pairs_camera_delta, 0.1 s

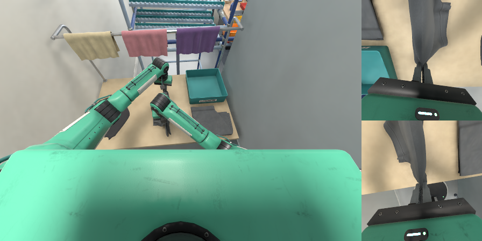R -93 1 734, -1 37 93, 100 -8 4, 6. L -113 -219 849, -1 37 93, -100 -9 2, 4. Base. Head 0 62. Camera 869, 0 -47 -88

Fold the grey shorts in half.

R: position x=+0 y=-9 z=-16 rotation rx=+0.1 ry=+0.0 rz=+0.0 grip=-2 | L: position x=+0 y=-9 z=-16 grip=+2 | base forward=+0 left=+0 turn_left=+0.0 | head pan=-0.1 tilt=+0.0
